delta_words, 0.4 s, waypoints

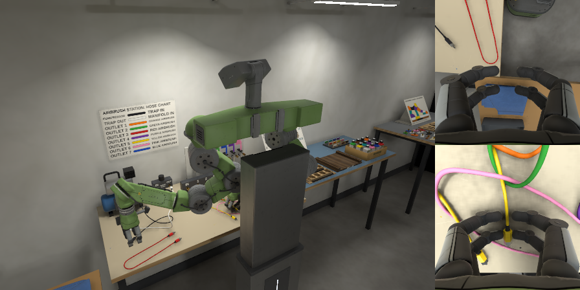R 81 983 1311, -3 100 6, 86 0 51, 13, tips 18 -15 131, 18 14 130, -18 15 131, -18 -15 131. L -382 790 856, 0 100 0, 54 0 -84, 26, tips 18 21 131, 18 -21 131, -18 -21 130, -18 21 131. Base. Camera 982, -1 39 92, 100 3 0

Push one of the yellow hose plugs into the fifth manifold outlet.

R right 0 close 13t500505499i500492500m500501500r500500499 L right 0 tipaway 0 open 1t500501500i500499501m500500500r500500500 B500500500
